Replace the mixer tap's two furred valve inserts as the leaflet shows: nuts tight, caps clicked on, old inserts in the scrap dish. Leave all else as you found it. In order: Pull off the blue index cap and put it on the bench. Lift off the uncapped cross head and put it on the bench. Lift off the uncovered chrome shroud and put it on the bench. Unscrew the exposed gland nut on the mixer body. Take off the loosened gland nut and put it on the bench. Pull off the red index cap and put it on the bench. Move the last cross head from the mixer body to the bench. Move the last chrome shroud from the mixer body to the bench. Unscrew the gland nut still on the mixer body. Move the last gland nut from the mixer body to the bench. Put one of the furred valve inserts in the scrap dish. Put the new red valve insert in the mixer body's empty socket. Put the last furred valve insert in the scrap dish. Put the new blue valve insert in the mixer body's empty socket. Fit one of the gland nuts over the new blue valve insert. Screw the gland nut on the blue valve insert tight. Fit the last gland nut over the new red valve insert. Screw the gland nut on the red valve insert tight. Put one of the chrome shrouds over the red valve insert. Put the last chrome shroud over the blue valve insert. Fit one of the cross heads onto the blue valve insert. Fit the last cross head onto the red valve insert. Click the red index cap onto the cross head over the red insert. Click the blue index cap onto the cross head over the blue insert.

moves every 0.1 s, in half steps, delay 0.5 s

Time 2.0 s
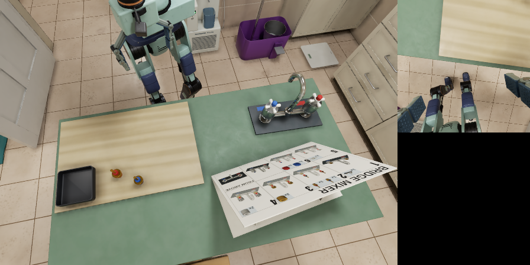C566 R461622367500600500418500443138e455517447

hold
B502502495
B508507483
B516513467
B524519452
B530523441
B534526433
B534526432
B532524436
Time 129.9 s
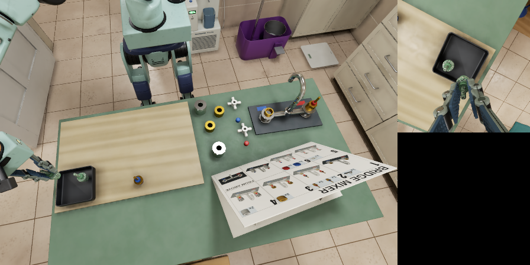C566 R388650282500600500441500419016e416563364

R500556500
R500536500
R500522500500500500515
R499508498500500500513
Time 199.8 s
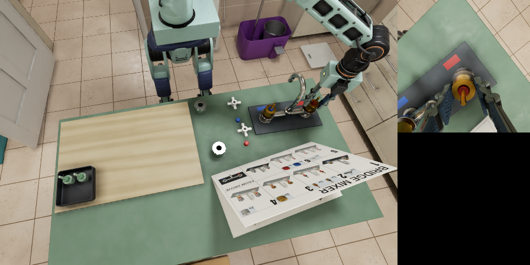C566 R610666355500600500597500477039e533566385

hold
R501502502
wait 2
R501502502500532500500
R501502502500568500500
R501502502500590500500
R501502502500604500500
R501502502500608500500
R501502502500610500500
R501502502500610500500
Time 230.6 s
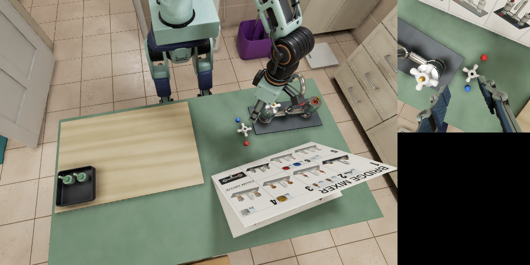C566 R549659337500600500445501416055e505537392

hold
hold
R499518498
R499538498
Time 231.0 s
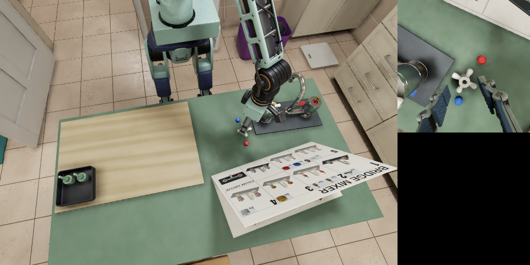C566 R547674335500600500446500416055e508544386

R499540498
R499528498500498500500
R499512498
R500504500
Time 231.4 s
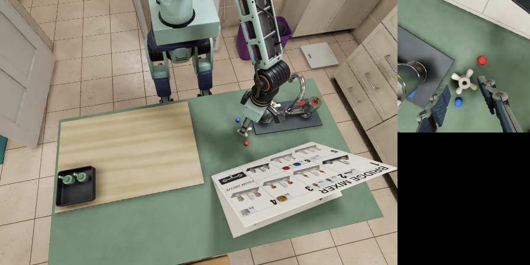C566 R547676335500600500446500416055e508544385

hold
R500500500500500500475
R500500500
hold
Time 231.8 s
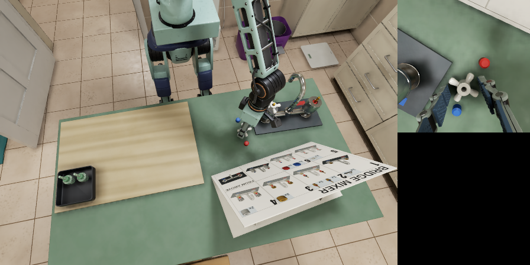C566 R546682335500600500447500415055e510548382

hold
hold
hold
hold
hold
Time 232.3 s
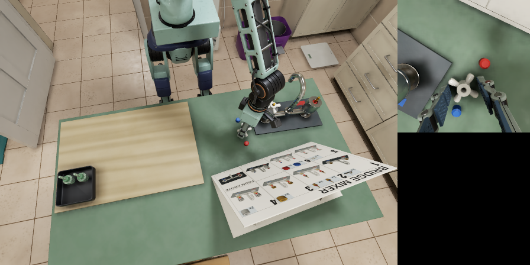C566 R546682335500600500447500415042e510548382

R500474500
R502446499
R509414499500502500500
R521398500
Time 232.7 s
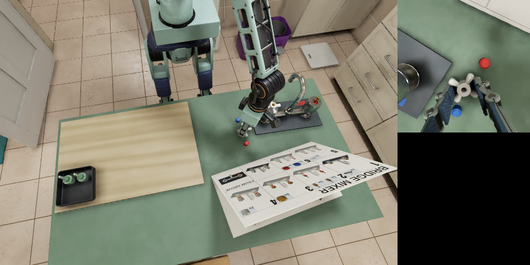C566 R546682335500600500447500415039e510548382

R537394499
R553402499502502499500
R571430498
R588460495
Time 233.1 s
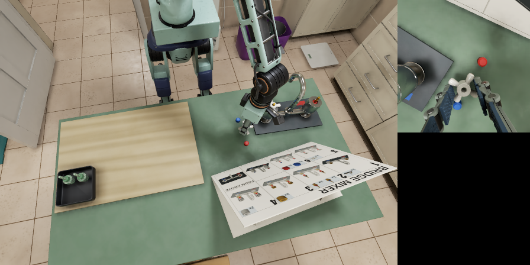C566 R547671335500600500446500416039e507542387

R604484495
R614488493498502501500
R620490495
R618490500499502498500
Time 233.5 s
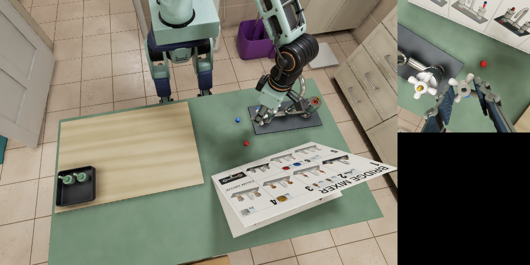C566 R558651335501600500445500416039e508538393

R612490518
R606488542499502498500
R588488571499502498500
R563490588
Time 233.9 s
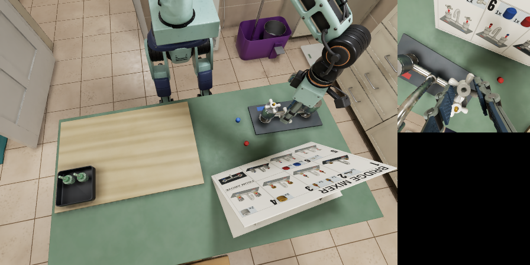C566 R582647334499600500444500417039e521548390

R538490577
R523492559
R510496529
hold
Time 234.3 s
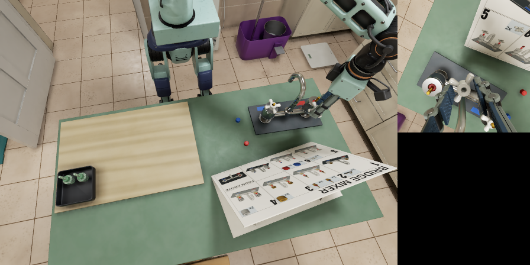C566 R605645343499600500443500418039e534558392

R500500500
hold
R500504500
R500520500
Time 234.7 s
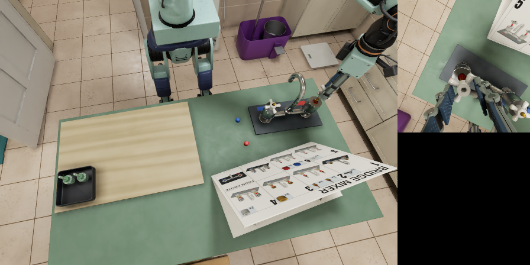C566 R610643355500600500443500418039e536554399

R500536500500502500500
R500536500
R500530500
R499532498
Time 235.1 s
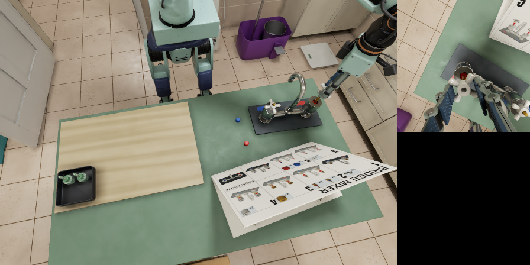C566 R610644355500600500443500418039e536554399

R499538498
R500536500
R500524500
R500512500
